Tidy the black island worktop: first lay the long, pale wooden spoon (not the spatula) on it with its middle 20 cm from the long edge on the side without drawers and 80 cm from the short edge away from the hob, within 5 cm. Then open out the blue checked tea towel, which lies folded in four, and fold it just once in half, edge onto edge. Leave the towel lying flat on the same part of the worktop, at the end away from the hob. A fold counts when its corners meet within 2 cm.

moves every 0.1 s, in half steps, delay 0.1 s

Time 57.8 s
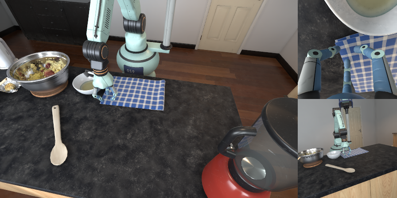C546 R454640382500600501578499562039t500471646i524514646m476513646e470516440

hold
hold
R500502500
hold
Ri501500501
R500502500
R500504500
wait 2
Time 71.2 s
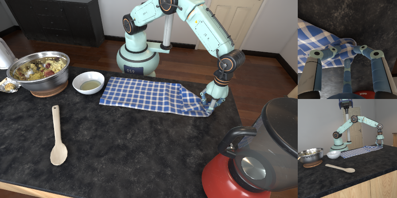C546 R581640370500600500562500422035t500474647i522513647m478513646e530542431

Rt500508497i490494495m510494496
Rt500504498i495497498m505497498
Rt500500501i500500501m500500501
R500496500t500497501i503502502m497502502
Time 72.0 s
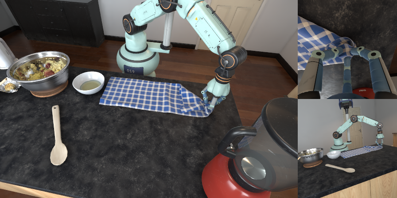C546 R581633370500600500562500422022t500479646i516509645m484509645e528538433

R500432500
R501458502
R500484500
hold
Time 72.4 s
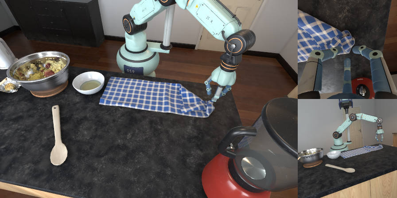C546 R581621371500600500562500422033t500475647i521512647m479512647e527535434

R500500500
R502496499
R501492497
R499492498
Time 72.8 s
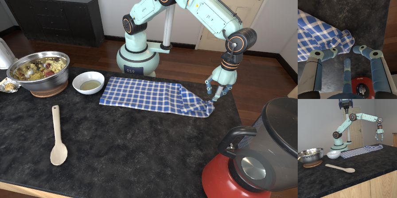C546 R581620370500600500562500422033t500475647i521512647m479512647e527535434

hold
hold
R482502498500496500500
R460502498500490500500
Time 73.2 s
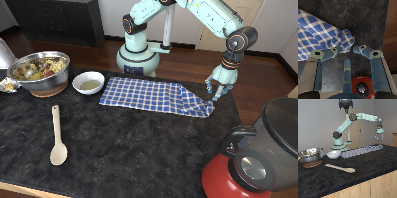C546 R581619370500600500562500422033t500475647i521512647m479512647e527535434

R434500499500482500500
R418502500500478500500
R415508499500478500500
R422516499500480500500
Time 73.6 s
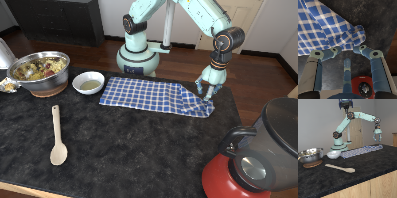C546 R566620370501600500573500431033t500475647i521512647m479512647e517526436

R444530499501484502500
R468542500499492503500
R487546499
R497538499500498500500
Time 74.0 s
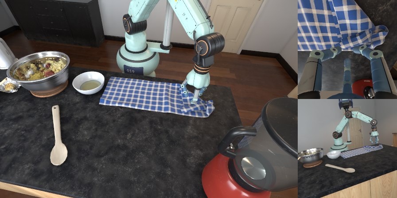C546 R555626370500600500579500439033t500475647i521512647m479512647e514525436

R500522500
hold
R500500500
hold
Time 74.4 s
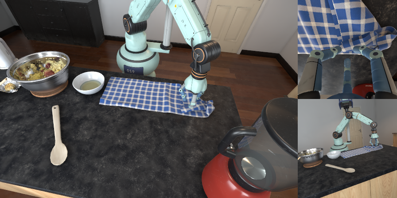C546 R555632370500600500580500439033t500475647i521512647m479512647e514527434

Rt500501500i499500500
R504504502500488500500
R508510504500476500500
R509514506500468500500
R509514506500464500500
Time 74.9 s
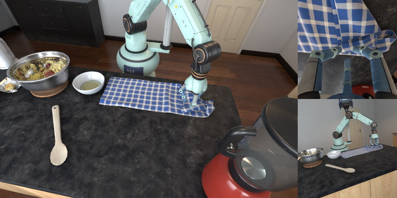C546 R556633370500600500585500447032t500476647i521512647m479512647e515527434

R509516506500464500500
R509522506500468500500
R508528504500478500500
R504530502
